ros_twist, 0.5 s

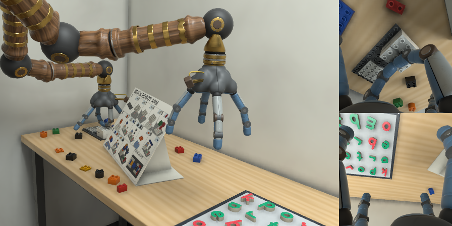R 630 25 269, 0 0 -100, 0 100 0, 195, tips 0 -110 179, 109 0 179, 0 109 179, -109 0 179. L 273 738 50, 0 1 -100, 58 -82 0, 0, tips 0 9 161, 140 0 163, 0 -10 161, -146 0 157. Base. Camera 429 -851 540, 10 96 -25, 99 -9 5

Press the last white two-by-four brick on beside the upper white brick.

right_twist: {linear: {x: 0.000, y: 0.000, z: 0.000}, angular: {x: 0.00, y: 0.00, z: 0.00}}
right_gripper: {position: 0.195}
right_thumb: {thumb_x: 0.000, thumb_y: 0.000, thumb_z: 0.000}
right_index: {index_x: 0.000, index_y: 0.000, index_z: 0.000}
right_middle: {middle_x: 0.000, middle_y: 0.000, middle_z: 0.000}
right_ring: {ring_x: 0.000, ring_y: 0.000, ring_z: 0.000}
left_twist: {linear: {x: 0.000, y: -0.002, z: -0.020}, angular: {x: 0.00, y: 0.00, z: 0.00}}
left_gripper: {position: 0.000}
left_thumb: {thumb_x: 0.000, thumb_y: 0.001, thumb_z: -0.004}
left_index: {index_x: -0.003, index_y: 0.000, index_z: 0.005}
left_middle: {middle_x: 0.000, middle_y: -0.001, middle_z: -0.004}
left_ring: {ring_x: 0.006, ring_y: 0.000, ring_z: 0.004}
cmd_vel: {linear: {x: 0.000, y: 0.000}, angular: {z: 0.000}}
